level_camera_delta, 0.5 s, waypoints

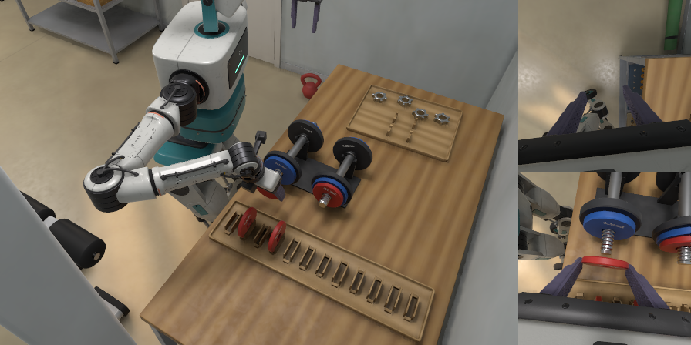R 8 903 709, 22 91 36, 86 0 -51, 88. L 167 830 1474, 0 100 0, 91 0 -41, 75. Base. Camera 988, -1 76 65, 100 1 0

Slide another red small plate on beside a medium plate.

R500498504500500500490 L499500500501500500500 B500500500
